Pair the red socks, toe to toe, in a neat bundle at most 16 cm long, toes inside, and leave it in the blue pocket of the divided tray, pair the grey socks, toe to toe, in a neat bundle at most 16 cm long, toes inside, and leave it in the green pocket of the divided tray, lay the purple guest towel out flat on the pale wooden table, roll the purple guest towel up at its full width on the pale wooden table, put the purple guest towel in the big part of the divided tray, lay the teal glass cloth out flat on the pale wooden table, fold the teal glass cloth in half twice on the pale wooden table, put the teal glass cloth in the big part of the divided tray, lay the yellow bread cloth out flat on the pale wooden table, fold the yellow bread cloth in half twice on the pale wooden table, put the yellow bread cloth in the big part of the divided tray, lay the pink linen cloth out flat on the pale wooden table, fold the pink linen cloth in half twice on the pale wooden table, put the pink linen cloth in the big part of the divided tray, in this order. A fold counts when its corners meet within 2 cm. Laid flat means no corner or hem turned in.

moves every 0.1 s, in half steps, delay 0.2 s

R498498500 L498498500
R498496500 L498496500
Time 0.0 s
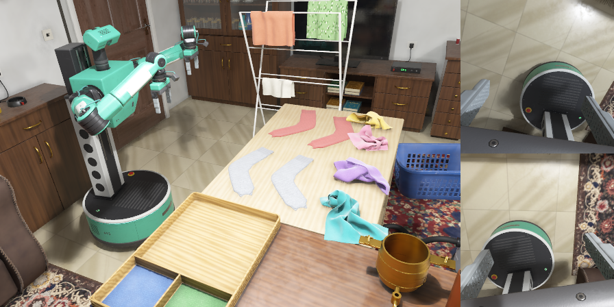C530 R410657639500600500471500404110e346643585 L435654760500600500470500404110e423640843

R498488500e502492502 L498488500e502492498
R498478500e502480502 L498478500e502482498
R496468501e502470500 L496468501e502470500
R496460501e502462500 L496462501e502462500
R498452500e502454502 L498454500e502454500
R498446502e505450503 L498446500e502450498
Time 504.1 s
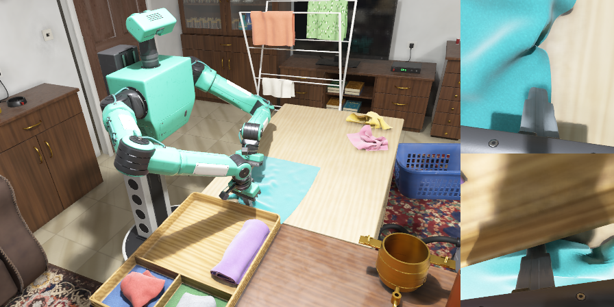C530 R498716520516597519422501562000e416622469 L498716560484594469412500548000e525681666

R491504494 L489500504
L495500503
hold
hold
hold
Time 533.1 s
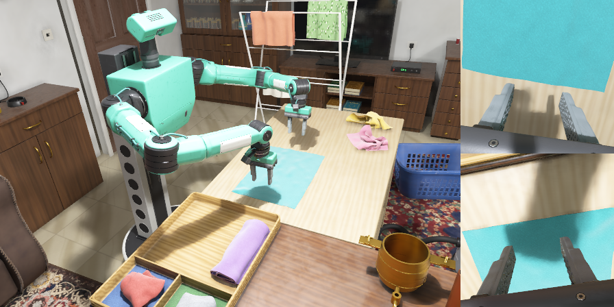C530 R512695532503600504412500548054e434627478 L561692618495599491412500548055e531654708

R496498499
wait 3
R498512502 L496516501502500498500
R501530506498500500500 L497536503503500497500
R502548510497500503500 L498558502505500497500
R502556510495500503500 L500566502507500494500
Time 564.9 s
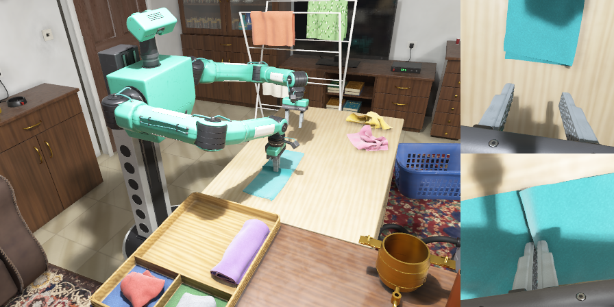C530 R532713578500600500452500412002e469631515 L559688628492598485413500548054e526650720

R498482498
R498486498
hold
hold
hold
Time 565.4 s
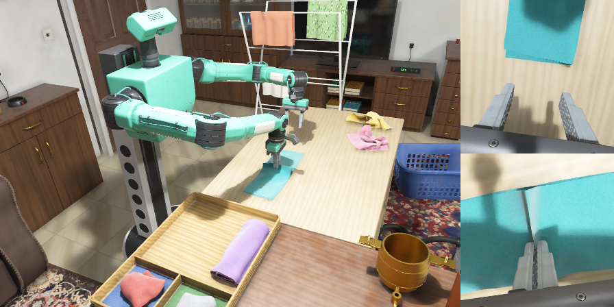C530 R532709578500600500452500412002e469629515 L559688628492598485413500548054e526650720

L509500486500502502505
L522502469501506506500
L538504449502510508500
L550506436502514510505
L555510433503514512500
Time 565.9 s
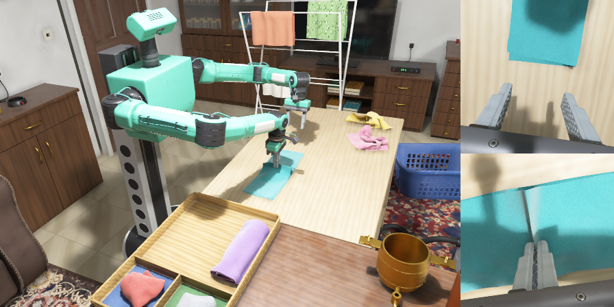C530 R532709578500600500452500412002e469630515 L562688624488598485414497551059e530651712

L557510433503514512504
L559512430503514512500
L556512429502514510500
L544508439502512508500
L531502454501508506500
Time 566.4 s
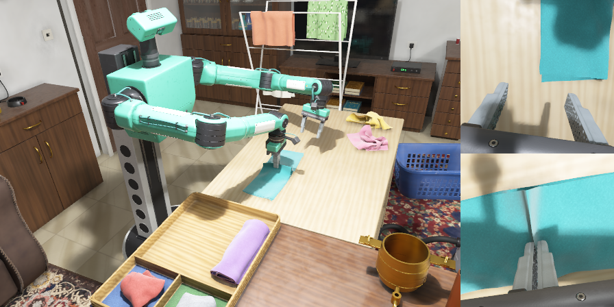C530 R532709578499600500452500412002e469629515 L578691607475596490422487561068e537651684

L514498479
L503498493500500498505
L498498500
hold
L498498498500500500497
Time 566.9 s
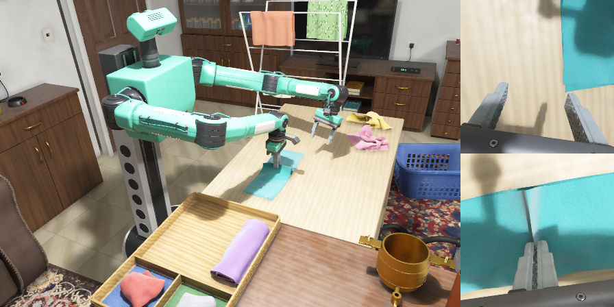C530 R532709578499600500452500412002e469629515 L583692599471595491426483565073e539650674

hold
hold
hold
R498502502
R498506502
R498512502
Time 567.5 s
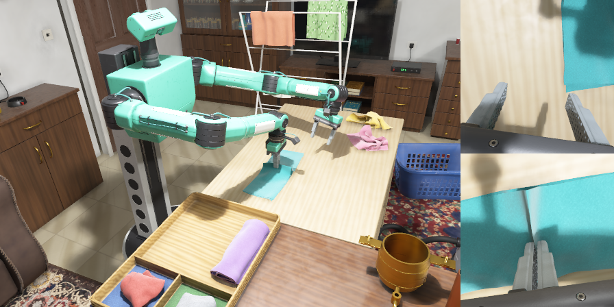C530 R532709578499600500452500412002e469630515 L583692599471595491426483565070e539650674

R500516502502498498500
R500518502
R498518500
R498514500
R498510500
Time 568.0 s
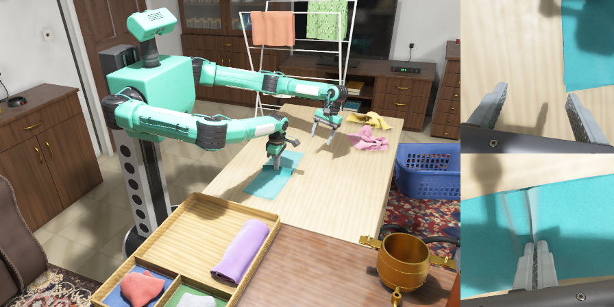C530 R533713578500600501453501412002e469632516 L583693599471595491426483565070e539650674

hold
hold
hold
R498500498
R498502498
R498504498
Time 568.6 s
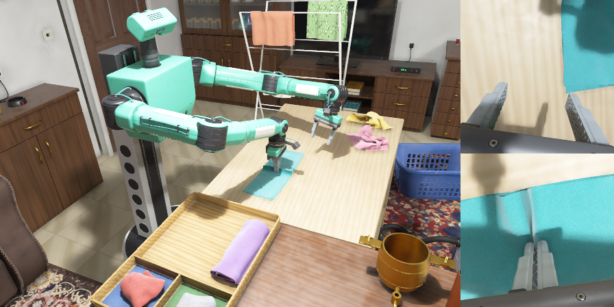C530 R533715578500600501453501412002e469633516 L583693599471595491426483565070e539650674

R498504500
R498504500
R498504498
R498504498500500500507
hold
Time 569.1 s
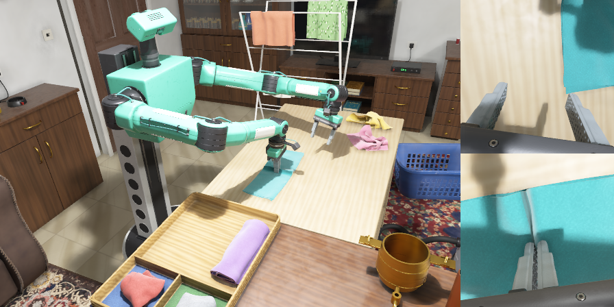C530 R533716578500600501452501412002e469634516 L583692599471595491426484565070e539650674

hold
R496502499500500500497
hold
R498502498500500500507
hold
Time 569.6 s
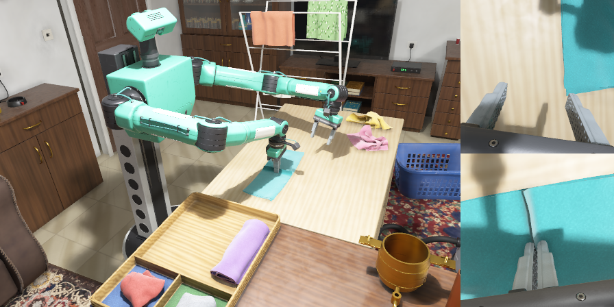C530 R533716578500600501452501412002e469634516 L583693599471595491426483565070e539650674

R496500501
R496500501500500500507
hold
R498502498
hold
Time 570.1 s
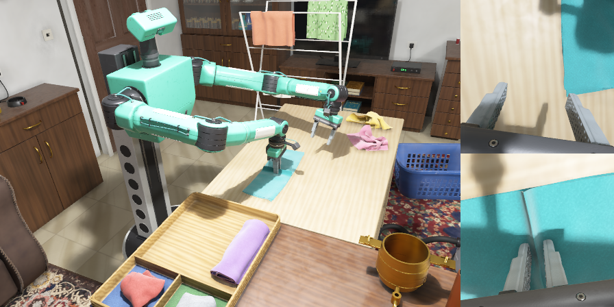C530 R533716579500600500452501412015e469634516 L583693599471595491426483565070e539650674

R498504498500500500509
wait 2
R496502499
R496502499500500500508
R498504498
hold
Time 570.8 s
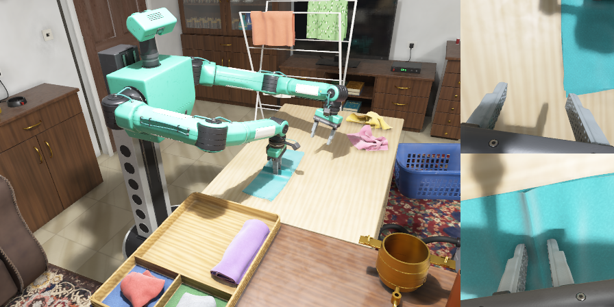C530 R533716579500600500452500412032e469634517 L583693599471595491426483565070e539650674

hold
R498502498500500500508
hold
hold
R496504499
R496504499500500498509
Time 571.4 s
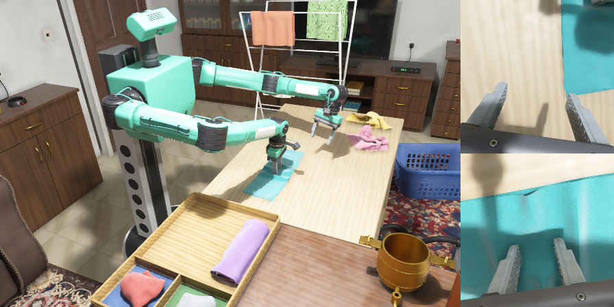C530 R533716579500600500452500412039e469634517 L583693599471595491426483565070e539650674

hold
R497502497500500500500
hold
R498504498500500500508
hold
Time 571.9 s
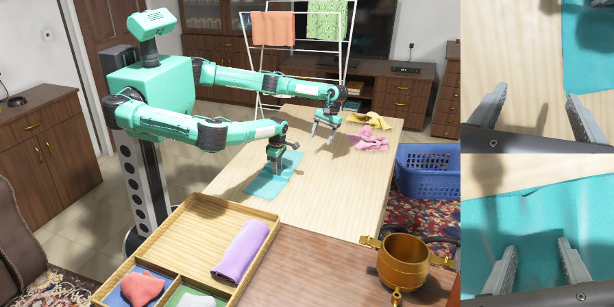C530 R533716579500600500452500412048e469634516 L583693599471595491426483565070e539650674

hold
hold
R496502499
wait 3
R495494497
R493488497500500500505
R489482498
R484478503
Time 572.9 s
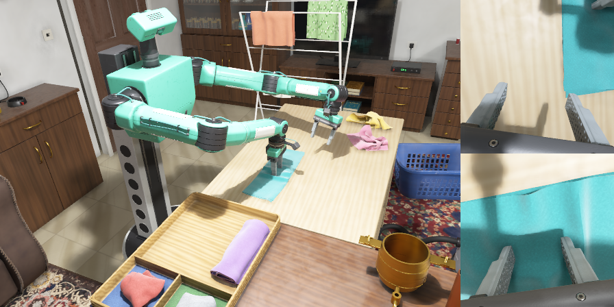C530 R533716578500600500452500412057e469633516 L583693599471595491426483565070e539650674

R475482509
R466490515
R456494522500500502500
R450494525500502502503
R459496521
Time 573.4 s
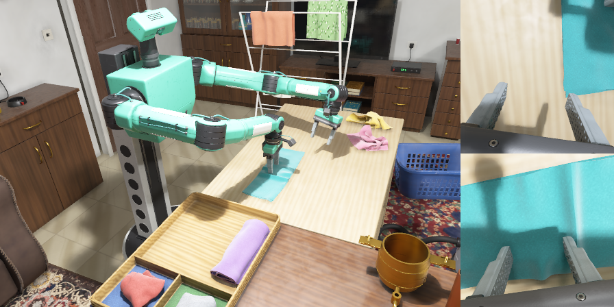C530 R527712581501600500452500412061e468631514 L583692599471595491426483565070e539650674

R474502514500500500496
R485510507
R489518504
R492518502
R496512499
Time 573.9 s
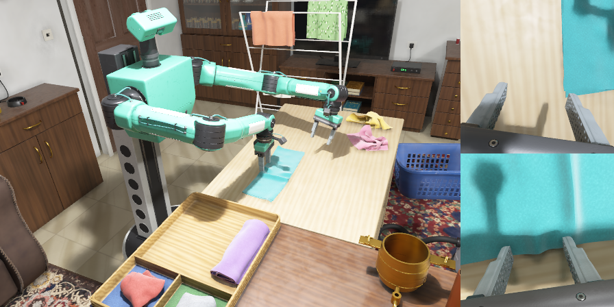C530 R520713585500600500452500412060e468631513 L583692599471595491426483565070e539650674

R498504498
hold
hold
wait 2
R500502500
hold
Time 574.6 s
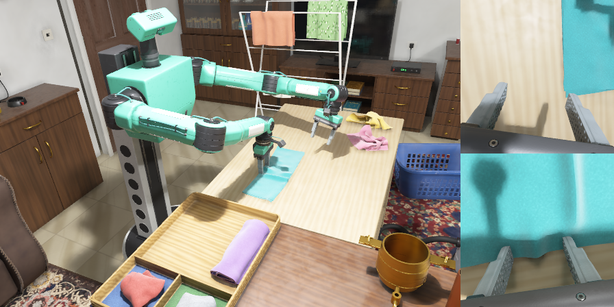C530 R519716585500600500452500412060e468632514 L583693599471595491426483565070e539650674

R498504498
R496504499
hold
R498504498500500500492
hold
hold
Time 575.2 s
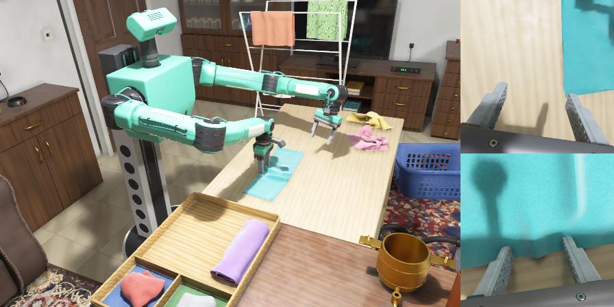C530 R520716585500600500452500412060e468633514 L583692599471595491426483565070e539650674

hold
R496502499500500500495
hold
R496504499500500500494
hold
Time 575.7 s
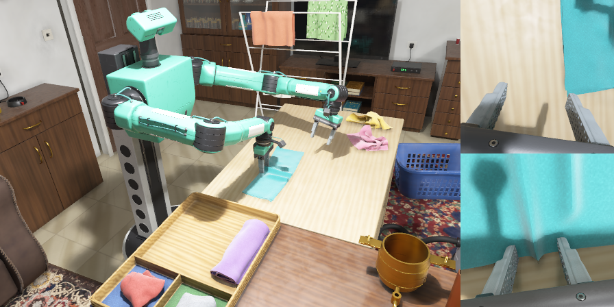C530 R520716585500600500452500412047e468633514 L583693599471595491426483565070e539650674

R496502501500500502494
hold
R498504500500500500495
hold
R496504499500500500493
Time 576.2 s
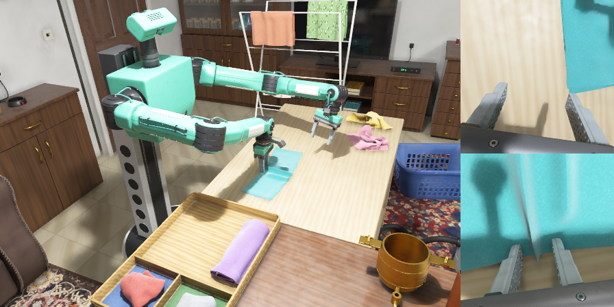C530 R520716585500600500452500412031e468633514 L583693599471595491426483565070e539650674

hold
R498502498500500500495
hold
R496504499500500502494
hold
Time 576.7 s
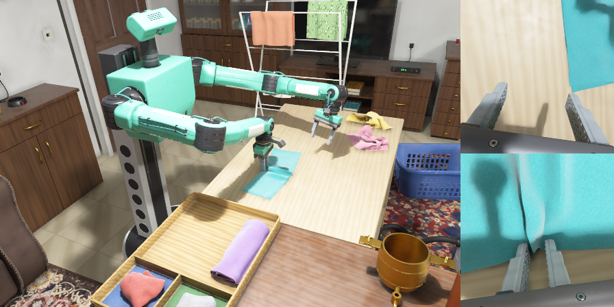C530 R520716585500600500452500412019e468633514 L583693599471595491426483565070e539650674

R496504499500500500495
hold
R498502498500500500497
hold
R498504498500500500504
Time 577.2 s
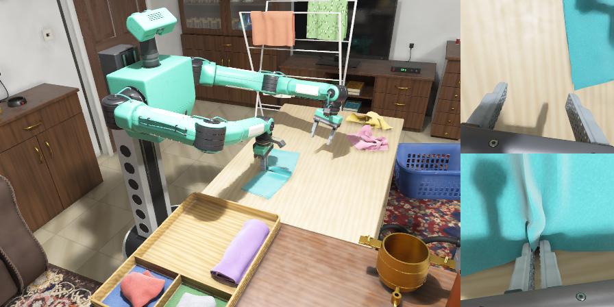C530 R520716585500600500452500412003e468633514 L583692599471595491426483565070e539650674

hold
R496502499500500500497
hold
R496504499500500502504
hold
